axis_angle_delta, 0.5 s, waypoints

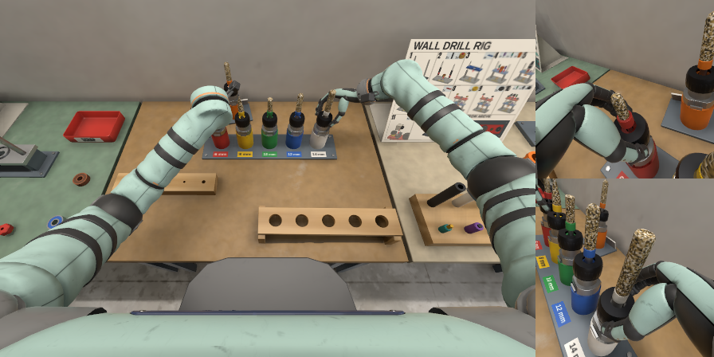R 577 -174 924, -25 39 -88, 85 53 -1, 42, tips 13 11 104, 20 65 106, 5 66 105. L 575 159 927, 42 -22 -88, -44 -90 1, 43, tips 12 -10 105, 20 -67 106, 6 -66 105. Base. Head 0 56. Camera 106 -1 1396, 49 0 -87, 0 -100 0

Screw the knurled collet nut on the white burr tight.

right position: 0.0 0.2 0.1; rotation: 0.11 -0.08 0.99 5.6; gripper: 2.5; thumb: 0.0 1.3 -0.1; index: -0.1 -0.7 -0.1; middle: 0.0 -0.6 -0.1
left position: -0.2 -0.1 -0.1; rotation: 0.12 0.05 0.99 5.6; gripper: 2.4; thumb: 0.1 -1.0 -0.1; index: -0.1 0.9 -0.1; middle: -0.1 0.5 -0.1
base: 0.0 0.0 0.0
